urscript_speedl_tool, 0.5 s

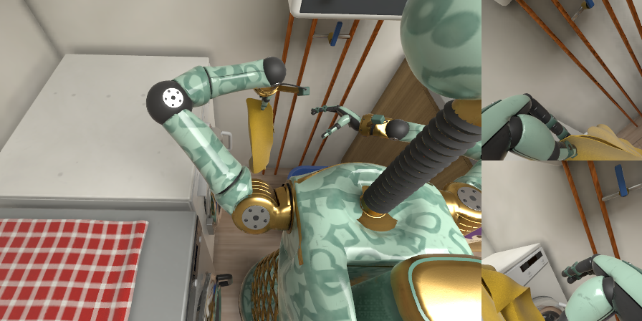R 247 563 518, -92 38 -12, -13 0 99, 81, tips 13 -10 103, 18 89 104, 3 90 105. L 72 491 519, 0 100 0, 7 0 -100, 0, tips 10 -30 105, 14 -41 105, 5 -37 52. Camera 1439, 2 83 56, 100 -2 0

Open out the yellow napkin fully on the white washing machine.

speedl(in_tool([-0.131, -0.006, 0.049, 0.05, 0.64, -0.03]), a=5) # right
rq_move(0) # right
set_thumb([0.000, 0.000, 0.000]) # right
set_index([0.000, 0.000, 0.000]) # right
set_middle([0.000, 0.000, 0.000]) # right
speedl(in_tool([-0.015, -0.006, -0.156, 0.00, 0.00, 0.00]), a=5) # left
rq_move(255) # left
set_thumb([0.000, 0.000, 0.000]) # left
set_index([0.000, 0.000, 0.000]) # left
set_middle([0.000, 0.000, 0.000]) # left
